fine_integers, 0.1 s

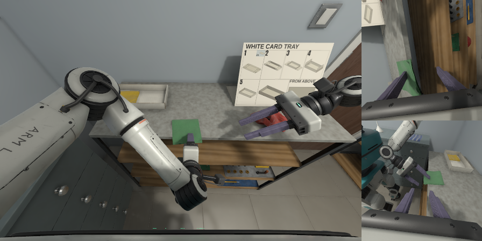R 412 -228 1009, 1 79 -61, 100 -2 -1, 50. L 421 -41 866, 79 -7 -61, -61 1 -79, 100. Base. Head 0 49. Camera 148 0 1354, 66 0 -75, 0 -100 0
41249,-22762,100931,-16980,-16591,-8243,4998,42099,-4131,86581,-16511,17257,-8857,9989,0,0,0,-5,8484

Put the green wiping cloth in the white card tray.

41248,-22762,100922,-16981,-16589,-8239,4999,42159,-3829,87413,-16448,17186,-8923,9972,4,0,0,-11,8482
